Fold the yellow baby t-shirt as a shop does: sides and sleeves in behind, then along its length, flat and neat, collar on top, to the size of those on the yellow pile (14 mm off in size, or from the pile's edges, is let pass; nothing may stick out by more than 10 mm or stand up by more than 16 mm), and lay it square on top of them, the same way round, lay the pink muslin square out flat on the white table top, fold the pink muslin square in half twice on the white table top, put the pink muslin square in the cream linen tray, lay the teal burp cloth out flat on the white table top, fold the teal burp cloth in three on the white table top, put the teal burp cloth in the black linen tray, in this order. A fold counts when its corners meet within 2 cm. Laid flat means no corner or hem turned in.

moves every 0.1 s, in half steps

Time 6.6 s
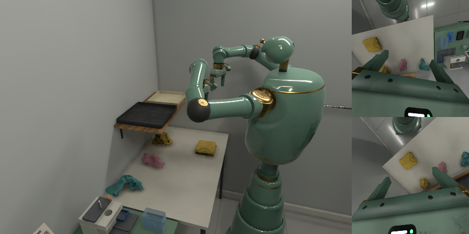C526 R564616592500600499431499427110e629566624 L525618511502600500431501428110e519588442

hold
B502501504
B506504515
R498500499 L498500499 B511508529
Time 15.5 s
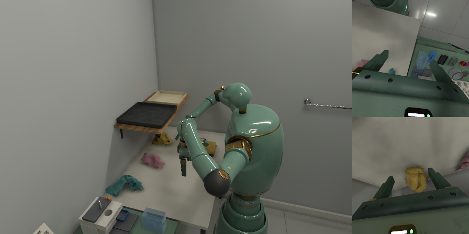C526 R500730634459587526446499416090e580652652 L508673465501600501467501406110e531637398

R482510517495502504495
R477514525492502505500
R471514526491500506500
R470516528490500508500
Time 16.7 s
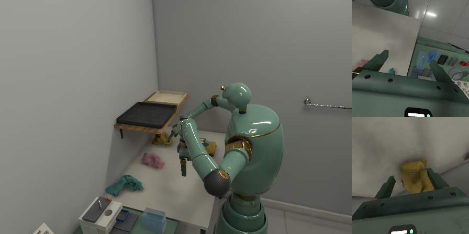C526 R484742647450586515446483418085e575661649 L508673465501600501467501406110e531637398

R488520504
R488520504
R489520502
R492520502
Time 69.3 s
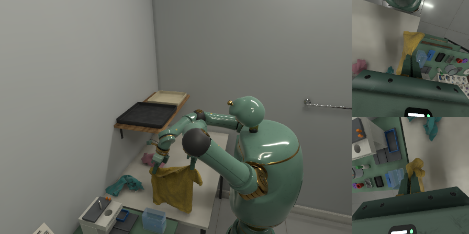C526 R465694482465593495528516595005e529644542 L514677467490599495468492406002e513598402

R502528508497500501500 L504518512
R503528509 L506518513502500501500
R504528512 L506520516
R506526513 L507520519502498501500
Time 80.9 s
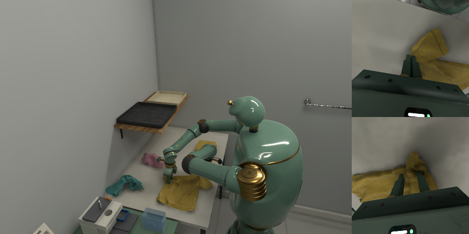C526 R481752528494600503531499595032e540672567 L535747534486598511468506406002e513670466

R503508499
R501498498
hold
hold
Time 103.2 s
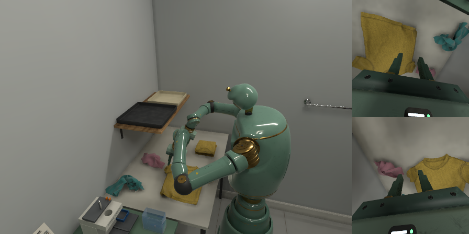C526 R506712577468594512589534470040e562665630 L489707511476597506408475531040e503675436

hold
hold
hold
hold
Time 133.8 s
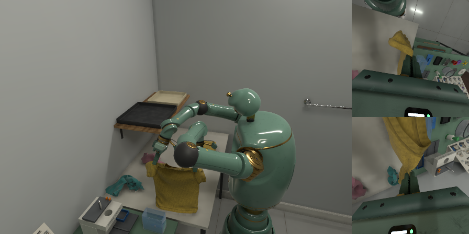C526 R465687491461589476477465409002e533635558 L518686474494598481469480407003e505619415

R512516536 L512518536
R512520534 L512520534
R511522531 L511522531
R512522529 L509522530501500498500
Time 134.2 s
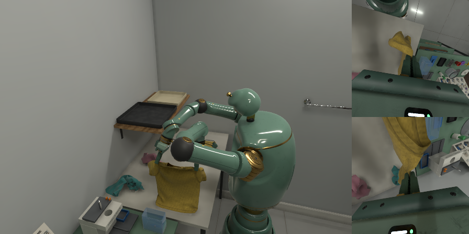C526 R468691498461589476477466409002e534636566 L520691481495598480469479407003e502620425

R511524531 L512524529
R510526533 L511524531
R510526533 L513526532e487522542
R511526531 L513528532
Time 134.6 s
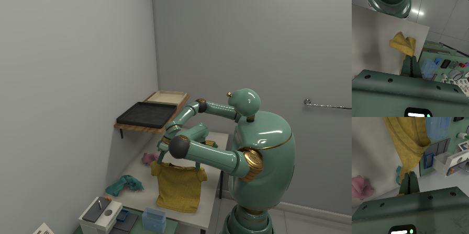C526 R470697505461589476477466409002e535638573 L523697488495598480468480407003e500623434

R511528531 L511530531
R511528531 L511530531
R513530532 L513530532
R511530531 L511528531
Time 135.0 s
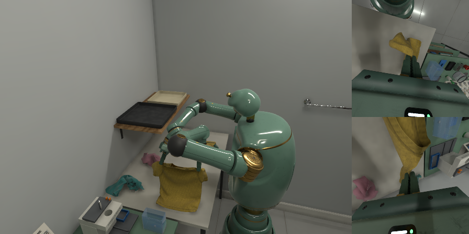C526 R472703512461589476477466409002e537641580 L525703495495598480468480407003e498627443

R511530531502500501500 L511530531
R514532530 L511530531
R514532530 L511530531
R511532531 L511530531
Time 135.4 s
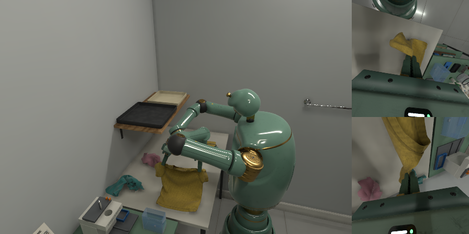C526 R474709517461589477477466409002e539644586 L527709501495598480469480407003e498631452

R509530530 L511530531501498498500
R510530533 L512530529e500534533
R510528533 L512530529500500500500
R510528528 L512528529
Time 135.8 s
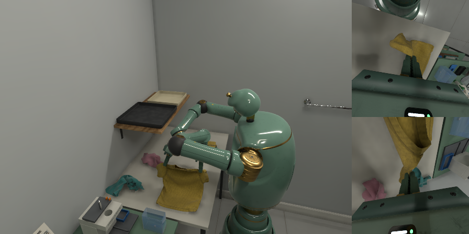C526 R476717525461589477477466409002e541648591 L529717508496598480469480407003e498638460

R512528529 L510528528500500500500
R511528531499500502500 L510528528
R511528531 L511528531
R511528531497500501500 L510528533
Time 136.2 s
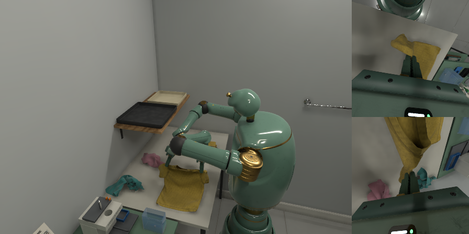C526 R478723531460589476477465409002e544651596 L531723515496598480469479407003e500642467

R511528531496500500500 L513530532499500502500
R512532534494500501500 L513530532
R512534534494498501500 L512532534501500503500
R512532534493498500500 L512532534
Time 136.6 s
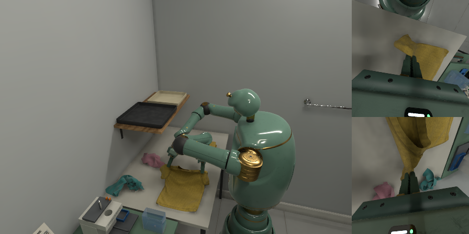C526 R481730539460587472478461410002e548656602 L534730522495598479469478407003e503648475

R512532534492498502500 L512532534501500503500
R511532531492498502500 L512530534
R511530531492498502500 L513530532499500502500e519534529
R510530533492498502500 L512530529
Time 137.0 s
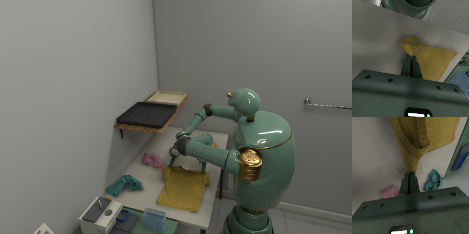C526 R483737546460585466479456413002e554661608 L536737529494597478469477408003e507654482

R510530533492498502500 L512530529501500503500
R511528531491500499500 L511528531
R509528530491500499500 L512528529501500503500
R509526527492498502500 L510526528501500503500e522536521
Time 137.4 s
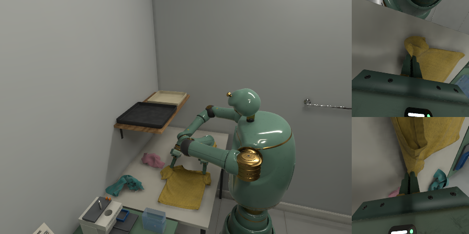C526 R485744552460583461480450416002e559666612 L538743535492597478469476408003e512660488

R510524525492498502500 L510524525499500502500e521544516
R510522525492498502500 L509522523499500502500
R506520523493498500500 L508522522501500503500e520536513
R507520519493498500500 L507520519501500503500
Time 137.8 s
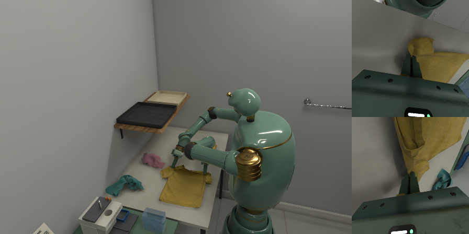C526 R486748557460580455482445418002e563670614 L540748540491597477469475408003e516668492

R506518516494500501500 L506516516e519532507
R506512513496500502500 L505512515
R505510510497500501500 L505510510499500502500e514524504
R503506507 L504506505
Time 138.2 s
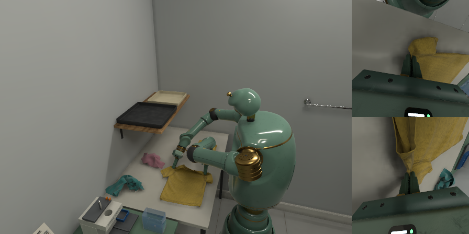C526 R488751560460579453482443420002e566673615 L541751543490597476469475408003e520674493

hold
L500500500
hold
hold
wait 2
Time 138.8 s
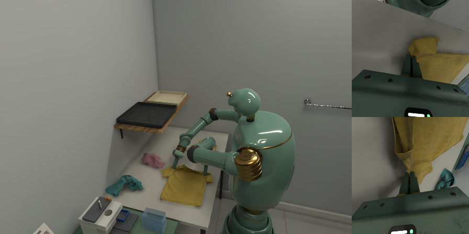C526 R488751560460579453482443420002e566674615 L541751543490597476469474408003e520675493

R499498497
hold
hold
hold
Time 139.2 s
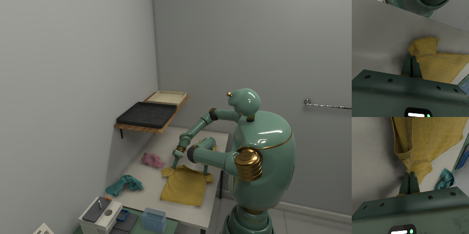C526 R487751560460579453482443420002e566674615 L541751543490597476469474408003e520675493

R500500500500498500506 L500498500500500500515
R500498500 L500498500500500500505
hold
hold
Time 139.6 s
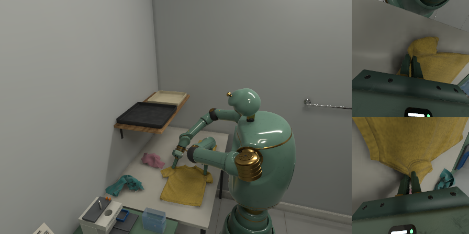C526 R487751560460579453483443420007e566674615 L541751543490597476469474408006e520675493

hold
hold
R501498498500502500508 L501498498500500500508
hold
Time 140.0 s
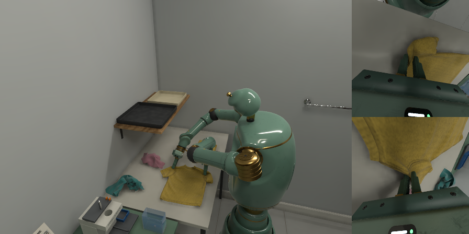C526 R487751560460579453482443420007e566674615 L541751543490597476469474408014e520674493

R502498501500500500500 L500498500
hold
R500498500500500500507 L500498500502500501508
hold
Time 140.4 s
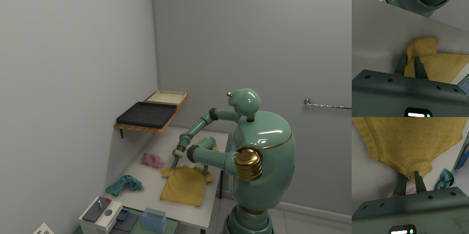C526 R487751560460579453482443420022e566674615 L541751543490597477469475408022e520674493

R502494501 L502494501
R504488505 L502490501501500498500
R505482510501502498504 L502482504502502497503
R506476516502504497500 L501474506503504495500
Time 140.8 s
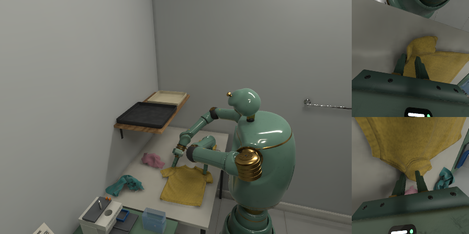C526 R488748562460579454481444420026e567672616 L541748544491597478468476408025e519673493

R508472522503504495504 L502468508503506495505
R508470524503506495500 L502466508506506494500
R507470519504506493500 L502466508506508494500
R506472513504508493500 L500466507507508493500
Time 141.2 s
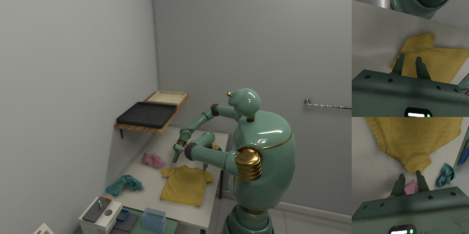C526 R489743566461582457476446419030e569667619 L541742546494598482463481409030e517669492

R503474509503508495500 L498468503504510493500
R502478504500510496500 L495472497502512497500
R503478499498514496500 L489476491500516500500
R503480499498518496500 L483476486499520502500
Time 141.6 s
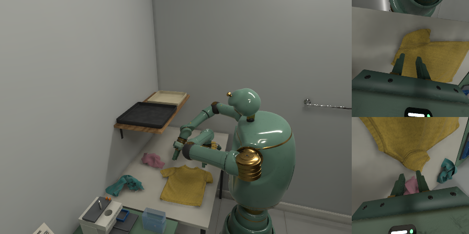C526 R490737567460583461466447422030e570663620 L539735545495599485453484413030e514666489

R503480499499522494500 L479476481499524502500
R504478498499524494500 L472476473500524500500
R505478496499526494504 L468476468500526500504e471494464
R505478496499528494500 L466474464499530502500
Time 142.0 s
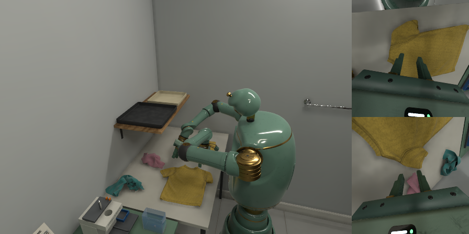C526 R491733567457585468450449430034e570660621 L533730540491599486437484424034e509664483

R507480497499530494500 L464474460499532502500
R507480497496532495500 L459474457499534502500
R507482497497534493500 L458476454499534502500
R508482498497534493500 L456478450499536502500
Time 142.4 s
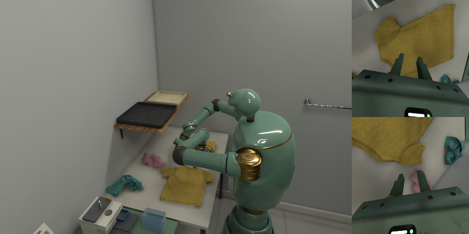C526 R492730567455586476435450444034e571658621 L526725532487599489422483440034e502661473

R509482497497534493500 L454478449499536502500e472502432
R511482498497536493500 L453476448499536502500
R509482497498536492500 L452478445497536501500
R509482497497536491500 L450480444497536501500
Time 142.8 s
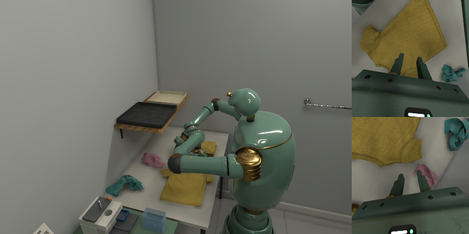C526 R494725566455588487418453467034e569657620 L515720519484598493408482466034e496662457

R510484495497536493500 L452482445499536502500e487512420
R512484496497536493500 L454482446499536502500
R512484496497534493500 L453482448499536502500
R511486498498534492500 L454482449499534502500
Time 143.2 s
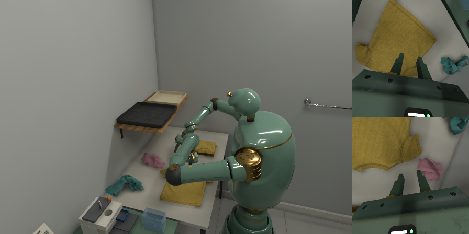C526 R496722565457590497410457491034e567655619 L505716508482598498402482492034e494664440

R511488498498532492500 L456482450499532502500
R509488497497530493500 L457482453499530502500
R509488497499528494500 L462484456499528502500
R511488498499526494500 L465486458500526500500e511516445
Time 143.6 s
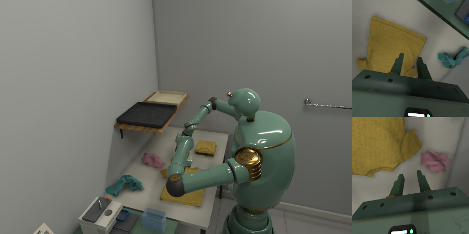C526 R498720565462592504408461512034e564654617 L496712498481598502403481514034e496665426

R509488497498524496500 L469488463500524500500
R508490498498520496500 L473490468499522502500
R506492499499518497500 L479488474499518502500
R506494499499514497500 L483488479500514500500
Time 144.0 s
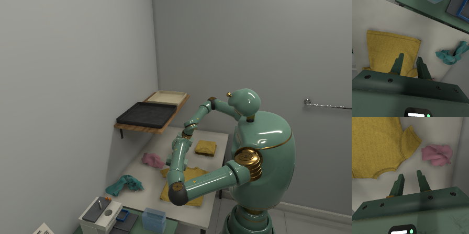C526 R500718564465593509410464526034e562652616 L490710491481598504406481529034e498667416

R503494499499510497500 L488492485500508500500
hold
L499498497
hold
R503500499
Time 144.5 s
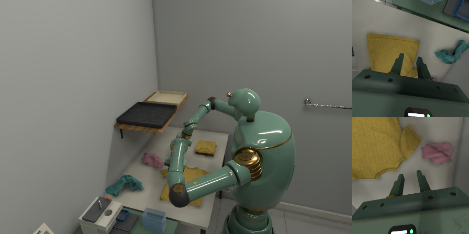C526 R500717564466594509411465529034e561652615 L489709490481598505407481531034e499667414

R502500497
R503500495 B502498500
R507500490 B504496500
R507500485 L501500503500502500500 B505494500
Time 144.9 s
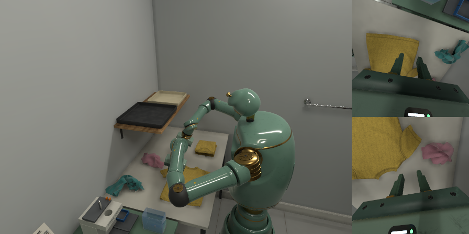C526 R500717564466594509411465528034e560652616 L489709491481598505407481531034e498667415

R509500482 B507492500
R511498479 B508490501
R511500476 B509489501
R513500473 B510489500
